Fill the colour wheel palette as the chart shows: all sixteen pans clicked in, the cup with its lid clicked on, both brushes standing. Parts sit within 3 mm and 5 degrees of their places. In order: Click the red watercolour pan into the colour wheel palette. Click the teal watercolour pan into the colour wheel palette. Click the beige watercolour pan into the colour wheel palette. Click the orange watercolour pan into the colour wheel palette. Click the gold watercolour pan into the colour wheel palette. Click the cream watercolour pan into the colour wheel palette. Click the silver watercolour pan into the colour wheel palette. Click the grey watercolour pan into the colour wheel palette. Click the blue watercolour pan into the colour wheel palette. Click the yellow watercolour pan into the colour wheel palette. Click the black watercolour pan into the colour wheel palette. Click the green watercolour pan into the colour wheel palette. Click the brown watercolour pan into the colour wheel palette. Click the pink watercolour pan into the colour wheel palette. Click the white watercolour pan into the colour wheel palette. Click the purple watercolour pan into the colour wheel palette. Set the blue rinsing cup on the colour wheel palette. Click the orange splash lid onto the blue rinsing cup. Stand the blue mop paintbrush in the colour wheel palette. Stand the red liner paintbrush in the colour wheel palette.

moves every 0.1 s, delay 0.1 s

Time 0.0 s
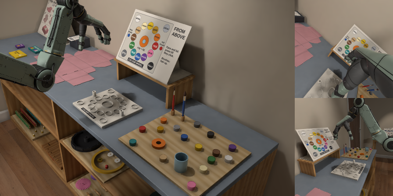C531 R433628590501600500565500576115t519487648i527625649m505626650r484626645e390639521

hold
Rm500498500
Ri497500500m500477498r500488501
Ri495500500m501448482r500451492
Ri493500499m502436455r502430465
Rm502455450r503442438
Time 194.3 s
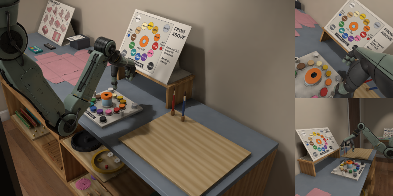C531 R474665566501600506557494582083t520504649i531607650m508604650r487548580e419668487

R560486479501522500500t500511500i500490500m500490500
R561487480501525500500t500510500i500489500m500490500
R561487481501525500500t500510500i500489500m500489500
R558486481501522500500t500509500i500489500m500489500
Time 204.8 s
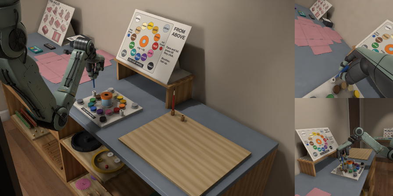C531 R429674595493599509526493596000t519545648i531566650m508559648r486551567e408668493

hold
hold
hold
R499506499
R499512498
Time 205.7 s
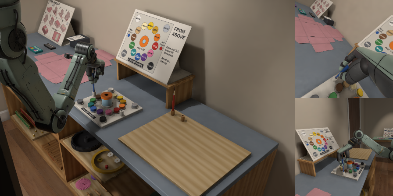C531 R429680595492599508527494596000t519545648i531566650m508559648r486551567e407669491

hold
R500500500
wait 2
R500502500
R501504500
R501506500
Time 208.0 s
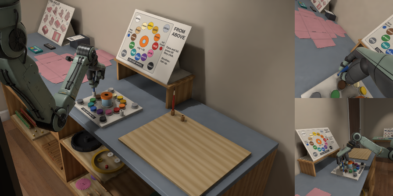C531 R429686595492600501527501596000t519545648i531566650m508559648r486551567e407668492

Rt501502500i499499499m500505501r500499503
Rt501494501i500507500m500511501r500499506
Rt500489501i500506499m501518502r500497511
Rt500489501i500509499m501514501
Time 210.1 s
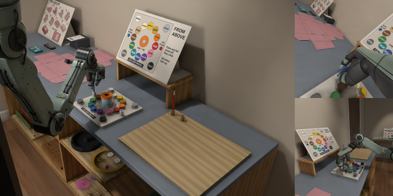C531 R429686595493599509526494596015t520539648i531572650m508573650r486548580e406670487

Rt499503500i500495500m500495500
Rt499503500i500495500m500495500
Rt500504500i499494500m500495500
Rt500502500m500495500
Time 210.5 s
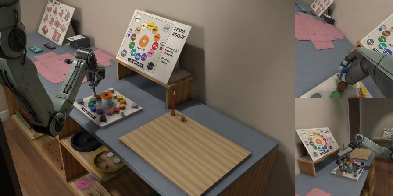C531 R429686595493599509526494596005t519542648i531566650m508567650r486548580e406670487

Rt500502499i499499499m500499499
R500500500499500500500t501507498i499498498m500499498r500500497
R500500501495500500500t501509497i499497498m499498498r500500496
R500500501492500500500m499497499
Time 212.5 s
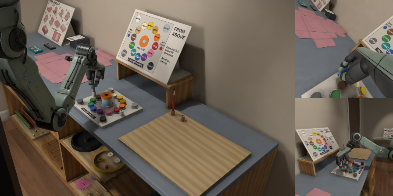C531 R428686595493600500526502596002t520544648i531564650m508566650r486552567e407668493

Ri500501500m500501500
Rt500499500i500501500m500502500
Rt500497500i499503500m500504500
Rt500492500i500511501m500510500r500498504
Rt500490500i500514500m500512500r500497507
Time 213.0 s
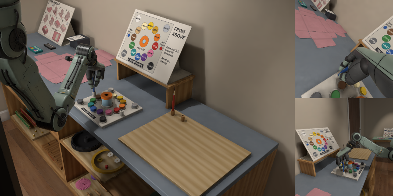C531 R428686595493600500526502596007t520542648i531567650m508568650r486552567e407668493

Rt500493500i500509499m500508500r500497508
Rt500498500m500503500r500498507
Rr500499505
Rr500500504
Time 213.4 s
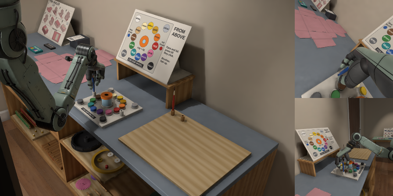C531 R428686595493600500526502596027t519533648i530578650m508579650r486548576e407668493

hold
hold
hold
hold
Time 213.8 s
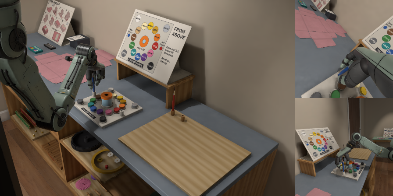C531 R428686595493600500526502596026t520533648i530579649m508579650r486548580e407668493

hold
R500498499502500500500
R500497498505500500500
R500496498506500500500
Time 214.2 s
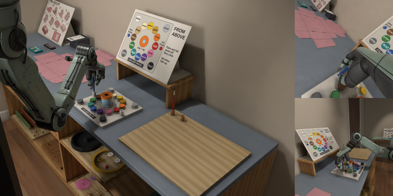C531 R428685595493600502526500596026t520533648i530579649m508579650r486548580e407669492

R499492499505500500500
R500484500503500500500
R500475500
R500462501
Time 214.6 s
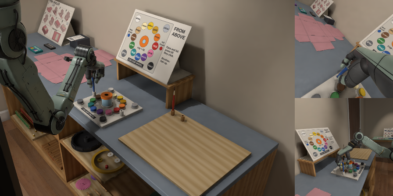C531 R428681595493599509527493596026t520533648i530579649m508579650r486548580e406669489

R499453500t500499500i500501500m500501500
R499456499
R502464498
R511473494499502500500
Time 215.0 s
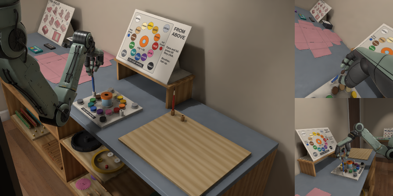C531 R428663595493599509527493596028t520533648i530579649m508580650r486548580e409665499

R523480489499504500500
R538485483500504500500
R548489478500505500500
R549493478500513500500
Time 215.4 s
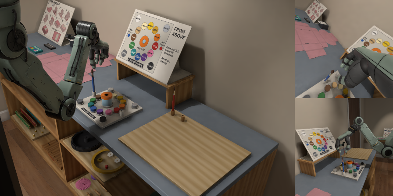C531 R438654590493599509531493595028t520533648i530580649m508580650r486548580e415662502

R547496480500520500500
R551498480499523500500
R557498479499523500500
R561498477500521500500
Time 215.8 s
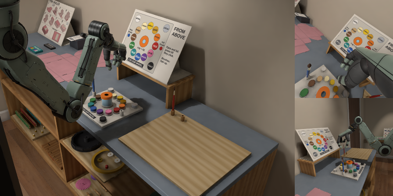C531 R461651581495599511554493584028t520533648i530580649m508580650r486548580e423662500

R562497477500519499500
R562496476499519499500
R561497475499520499500
R558499477500523499500
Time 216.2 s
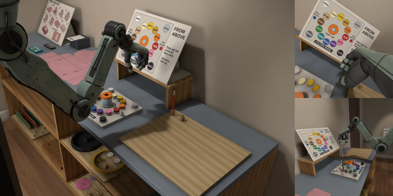C531 R489650572498599511577494564028t520533648i530580649m508580650r486548580e433658499

R554502479500523499500
R551502481499519498500
R549503482499515498500
R545505483500510499500
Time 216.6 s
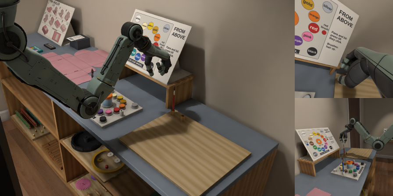C531 R514650563501599511593495536028t520532648i530580649m508580650r486548580e441654499

R539509484500505499500
R527513490500503499500
R513514496500503498500
R504509500
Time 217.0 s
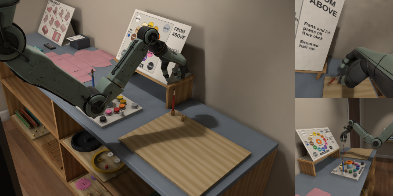C531 R531654556502599511596495527028t520532648i530580649m508580650r486548580e448651496

R500504501
hold
hold
hold
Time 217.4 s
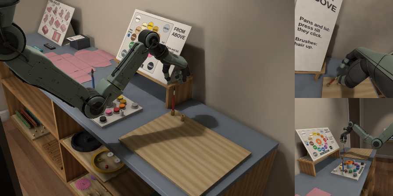C531 R532657556504599510597493525028t520532648i530580649m508580650r486548580e447652496

R499513500
R498527500
R499535500
R500537500
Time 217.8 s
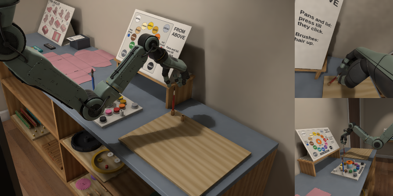C531 R532662556504599510597493525028t520533648i530580649m508580650r486548580e445654494

R499538500
R499538500
R500533500
R500525500t500501500m500499500
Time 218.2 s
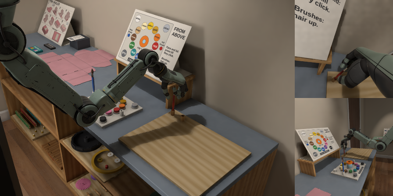C531 R531679556504599510597494525028t520532648i530580649m508580650r486548580e439659490

R500515500t500504500i500497500m500495500
R500506500
Rt500504500i500497500m500495500
Rt500503500i500497500m500495500
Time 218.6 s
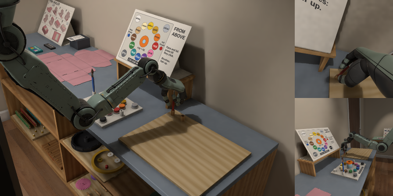C531 R532687556504599510597493525022t520535648i530577649m508576650r486548580e437661489

Rt500503500i500497500m500495500
Rt500503500i500497500m500495500
Rt500503500i500497500m500495500
Rt500503500i500497500m500495500
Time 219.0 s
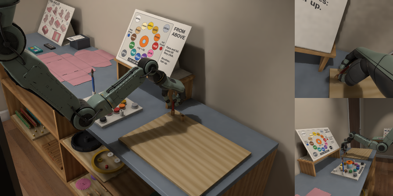C531 R532687556504599510597493525014t520539648i530574649m508570650r486548580e437661489

Rt500503500i500496500m500495500
R500498499t499503500i500496500m500495500
R500492499t499504500i500496500
R500484500i500496500m500500499
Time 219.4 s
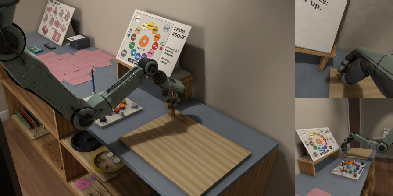C531 R531686556504599510597493525005t520543648i531569650m508564650r486548580e437661489

R500479500t500502500i500498500m500502500
R499476501t501503499i500499499m500498499r500500499
R499476500500500501500t502507498i499498499m499495499r500500497
R500477500i499497499r500500496
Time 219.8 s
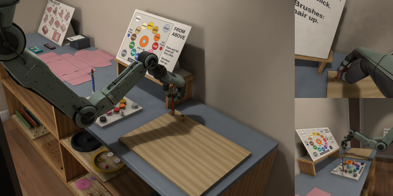C531 R531678556504599511597493525002t519544649i531568650m508564650r486548579e439659490

R500486500t501507498i499496499m500497499
R500495500t501506498i499495498m500497499r500500497
Rr500500497
Rr500501497
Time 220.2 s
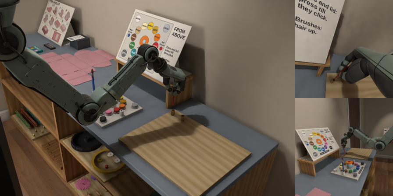C531 R531672556504599511597494525000t519547648i531568650m508559649r486548575e441657492

R499499499r500501497
R493493499500498500500i499495499r500501497
R485488499500496500500
R471488497500493500500r500501497
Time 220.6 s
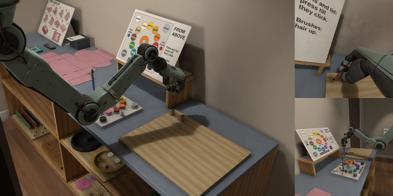C531 R530670556504599511596494526000t519547648i531568650m508558648r486550571e441658492

R458491495500490500500
R448494495500485500500
R442497496500481501500r500501499
R439500496500481501500
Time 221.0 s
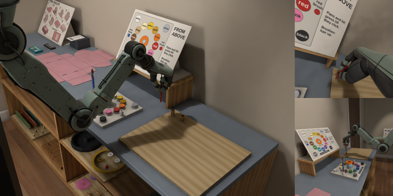C531 R513666554503599512591492541000t519547648i531568650m508558648r486551568e433663487

R438503495499482501500
R443506496499481502500
R450508496500481502500
R458511497500486502500
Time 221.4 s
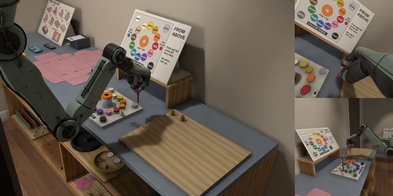C531 R486667551500599511576493565000t519547648i531568650m508558648r486551568e420670479

R465514498500493501500
R477515500500496501500
R489513500500497501500
R497509500
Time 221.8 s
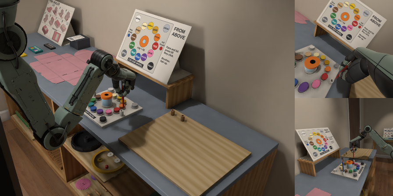C531 R471672550498599511566493575000t519547648i531568650m508558648r486551568e411673472

hold
R500500500
hold
hold
hold
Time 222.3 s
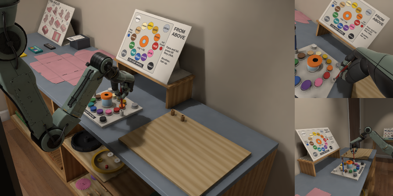C531 R470675550497599511565493576000t519547648i531568650m508558648r486551568e409674471

R499506498503500500500t502505499i499494498
R498511496506500499500
R498513496505500499500
R499511499
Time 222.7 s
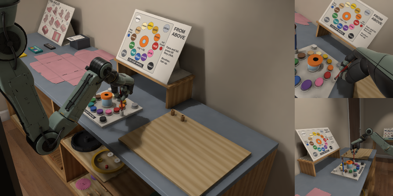C531 R470678549498599516565489575000t519546648i531567650m508558648r486551568e406674467

hold
R501502501
hold
R500500499
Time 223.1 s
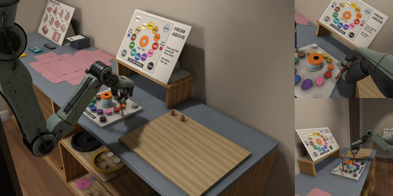C531 R470680550498598517565488575000t519546648i531567650m508558648r486551568e404675465

hold
hold
hold
R500502500t503506499i499494498
R500504500
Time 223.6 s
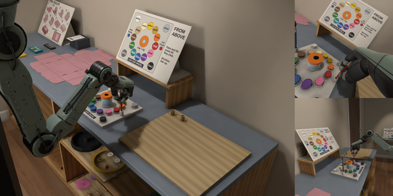C531 R470680549498598517565488575000t519546648i531567650m508558648r486551568e404675465

R500505500499500501500
R501506500
R502507501499500502500t503507498i498493498m500498500
R501507501497500503500
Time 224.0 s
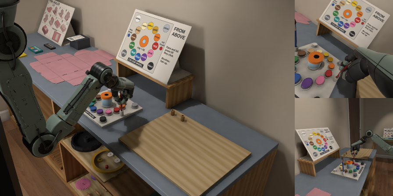C531 R470682549497599516565490575000t519546649i531567650m508558648r486551568e404675464

R501506502496500502500
R501506502496500502500
R500505501497500502500
R500505500
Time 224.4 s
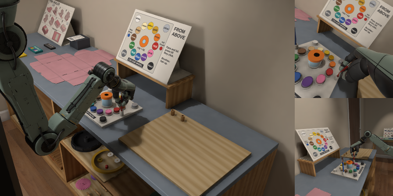C531 R470685550493599511565496576000t519546649i531567650m508557649r486551568e406674467

R500504500499500501500
hold
hold
hold
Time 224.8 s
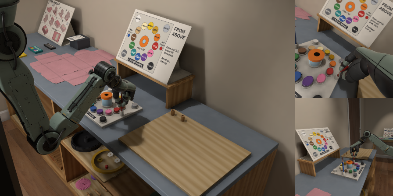C531 R470685550492599510565498576000t520546649i531567650m508556649r486551568e407674467

R499502501
hold
R498501501
Rt501507498
Rt500506498i499495498
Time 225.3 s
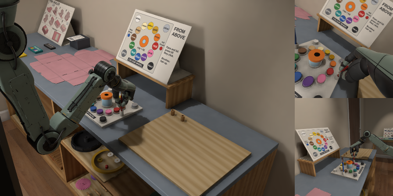C531 R470685550492599510565498576000t520546649i531567650m508556649r486551568e407674468

Rt500502499i500498499
Rt500499500i500501500
Rm500501500
R500501500t500499500i499501500m500502500
Rt500499500i500501500
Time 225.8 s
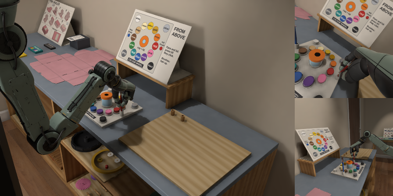C531 R470685550492599510565498576000t520545649i531568650m508556648r486551568e407674468

Rt500497500i500503500m500505501
Rt500494500i500506499m500512501r500499503
Rt500491500i500511500m500517501r500498507
Rt500490500i500510500m500522501r501497508
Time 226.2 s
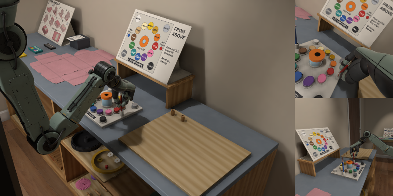C531 R470686550492599509565498576006t520542649i531572650m508562648r486551568e406674468

Rt500494500i500505500m500512501r500498507
Rt500498500i500499500m500504501r500499505
Rr500500503
hold
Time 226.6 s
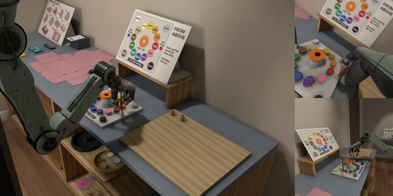C531 R470686550492599510565498576028t520533649i531580650m508580650r486548578e406674468

Rr500500501
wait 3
R500499500500500499500
R500497500501500497500
R499495499501500496500
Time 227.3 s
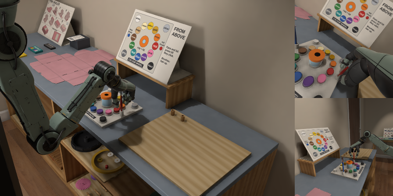C531 R470685550493599510565497576027t520533649i531579650m508579650r486548580e406674467

R499492498501500497500
R501485499
R502476500t499499500i500502500m501501500
R501462501t499495500i500505500m501505500
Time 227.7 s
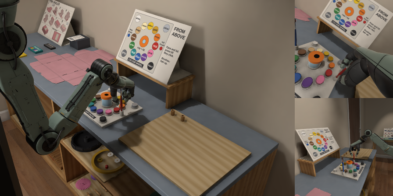C531 R470680550497599511565494576027t520533649i531579650m508579650r486548580e406674467

R499452502t500492500i500508500m500508500
R499450501500499499500t500490500i500510500m500510500
R499453501501498499500t500489500i500511500m500511500
R490455507504496498500t500489500i500511500m500511500
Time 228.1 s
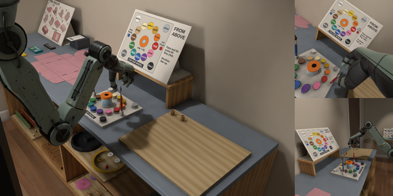C531 R470660550498599512564492576045t519524649i531589650m508589650r486548580e416671477

R480458514507493496500t500489500i500510500m500510500
R473464517508492496500
R473471516508493496500
R479479513506494497500
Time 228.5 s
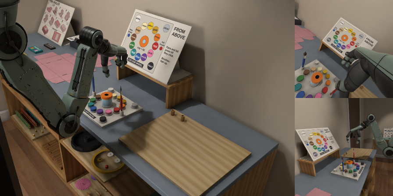C531 R461642556502597522556480580069t519512649i531600650m508600650r486548580e421668485

R486486509504496499500
R493493505502498500500
hold
hold
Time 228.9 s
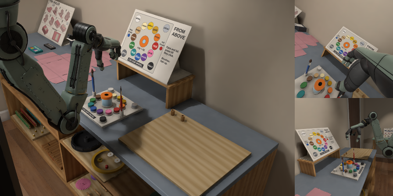C531 R455637560503596527552475582070t519512649i531600650m508600650r486548580e421667489

hold
hold
hold
hold
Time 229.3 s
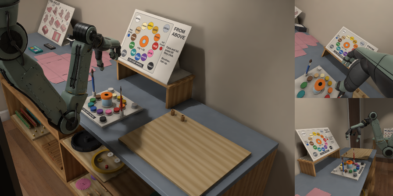C531 R455637560503596527552475582070t519512649i531600650m508600650r486548580e421667489

hold
hold
hold
hold
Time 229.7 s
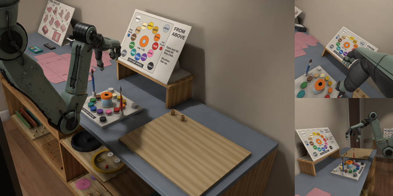C531 R455637560503596527552475582070t519512649i531600650m508600650r486548580e421667489

done
